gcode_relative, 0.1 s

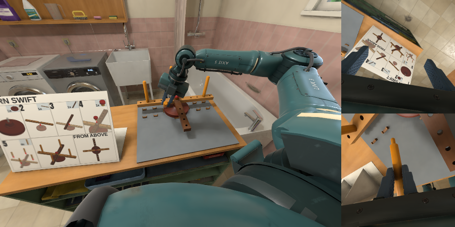R 465 -221 177, 20 27 -94, -65 -68 -34, 16. L 354 221 491, 0 0 -100, 0 100 0, 110. Base. Head -29 43. Camera 101 -40 494, 63 -36 -69, -49 -87 0

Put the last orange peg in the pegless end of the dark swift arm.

T1 G91 G1 X-5.4 Y-7.4 Z1.2 A2.4 B2.8 C-1.1 S7.4
